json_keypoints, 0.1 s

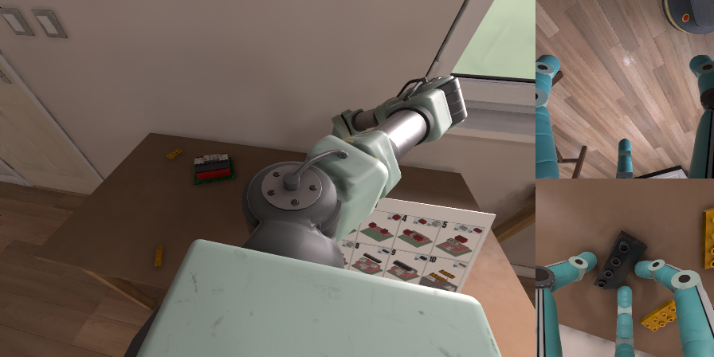R -74 -700 778, 0 0 -100, 100 7 0, 42, tips 0 -43 147, 19 11 147, -19 11 147. L 51 607 1086, 0 0 -100, 0 -100 0, 142, tips 0 82 147, 71 -41 147, -71 -41 147. Base. Head -78 47. Camera 38 -78 1402, 14 -66 -73, -98 -21 0
{"right": {"points": [-74.4, -700.4, 898.2, -105.0, -702.4, 778.1, -43.5, -698.3, 778.2], "thumb": [0.0, -43.1, 146.9], "index": [18.6, 11.1, 147.1], "middle": [-18.9, 10.9, 146.8]}, "left": {"points": [50.9, 606.7, 1205.6, 50.5, 525.6, 1085.6, 50.8, 687.7, 1085.6], "thumb": [0.0, 82.0, 146.6], "index": [71.1, -41.0, 146.5], "middle": [-71.1, -41.0, 146.5]}, "base": [0.0, 0.0, 0.000], "head": [-1.357, 0.824]}

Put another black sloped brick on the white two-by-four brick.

{"right": {"points": [-74.8, -701.0, 898.1, -97.3, -702.4, 778.1, -52.0, -699.4, 778.2], "thumb": [0.0, -33.7, 146.8], "index": [11.6, 6.1, 147.1], "middle": [-11.9, 6.9, 147.8]}, "left": {"points": [51.0, 606.7, 1205.6, 50.4, 525.6, 1085.6, 50.7, 687.7, 1085.6]}, "base": [-0.1, 0.0, 0.000]}
